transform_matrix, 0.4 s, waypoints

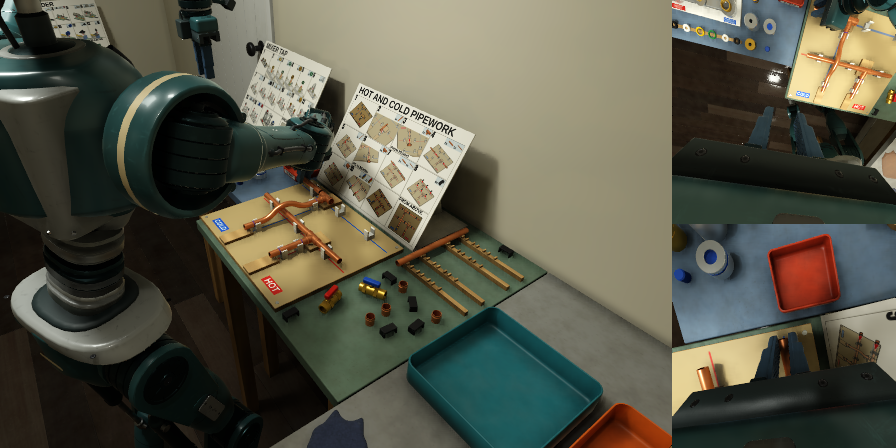R 622 16 40, 15 34 -93, 92 -40 0, 14. L 444 151 363, 0 0 -100, -40 -92 0, 30. Base. Camera -301 -658 683, 70 43 -58, 53 -85 1
right matrix: 0.367 0.918 0.148 0.622 0.853 -0.396 0.339 0.016 0.370 0.001 -0.929 0.040; gripper: 0.014
left matrix: 0.917 -0.399 0.002 0.444 -0.399 -0.917 0.000 0.151 0.002 -0.001 -1.000 0.363; gripper: 0.030
base: 0.000 0.000 0.000

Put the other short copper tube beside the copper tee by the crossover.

right matrix: 0.368 0.918 0.147 0.620 0.853 -0.396 0.339 0.013 0.370 0.001 -0.929 0.037; gripper: 0.000
left matrix: 0.916 -0.400 0.001 0.444 -0.400 -0.916 0.000 0.151 0.001 0.000 -1.000 0.363
